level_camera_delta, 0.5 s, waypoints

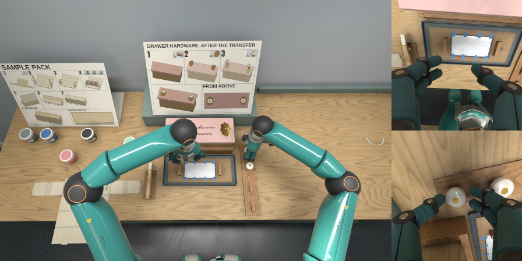R 223 917 330, 0 100 0, -16 0 -99, 37, tips 0 -27 146, 12 27 146, -12 27 147. L -33 787 251, 0 100 0, 100 0 1, 45, tips 0 32 146, 12 -31 147, -12 -31 147. Base. Camera 956, 0 91 42, 100 0 0

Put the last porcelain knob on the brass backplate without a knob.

R500502500500500500470t500532486i500475492m500475492 L500500500500500500501t500500500i500500500m500500500 B500500500
